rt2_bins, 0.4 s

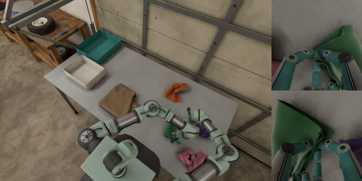R 553 -144 845, -4 19 -98, 4 -98 -19, 11, tips 0 -15 146, 9 7 144, -11 8 145. L 436 -152 843, -1 19 -98, -4 98 19, 8, tips 0 14 146, 9 -6 145, -10 -7 145. Base. Camera 1 -114 1959, 45 33 -83, 59 -81 0

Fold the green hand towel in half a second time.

0 129 123 128 115 127 128 165 128 111 130 142 136 131 114 136 131 129 122 129 115 127 130 167 128 145 130 143 119 131 113 119 131 128 128 128
